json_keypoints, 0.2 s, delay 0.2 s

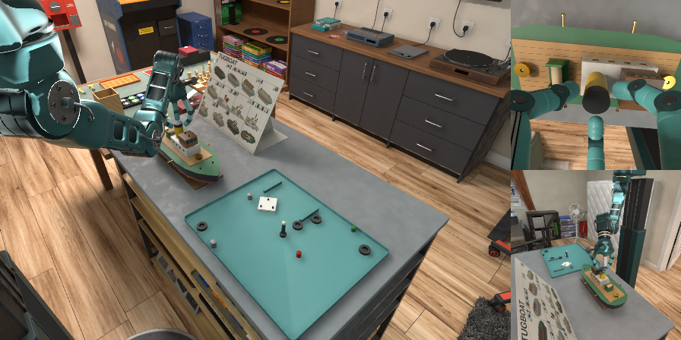R 495 392 1015, 1 1 -100, -44 -90 -1, 41, tips 0 -29 153, 25 14 152, -25 15 152. Base. Camera 42 -527 1586, 52 58 -63, 75 -67 0
{"arm": {"points": [493.0, 391.3, 1135.1, 508.4, 419.7, 1015.6, 481.2, 364.8, 1014.7], "thumb": [0.0, -28.7, 152.7], "index": [24.9, 14.4, 152.5], "middle": [-25.5, 14.7, 152.1]}, "base": [0.0, 0.0, 0.000]}

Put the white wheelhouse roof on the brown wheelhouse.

{"arm": {"points": [493.1, 391.5, 1155.0, 508.3, 419.9, 1035.3, 481.1, 364.8, 1034.6], "thumb": [0.0, -28.4, 152.6], "index": [24.9, 14.5, 152.4], "middle": [-26.1, 15.1, 152.1]}}
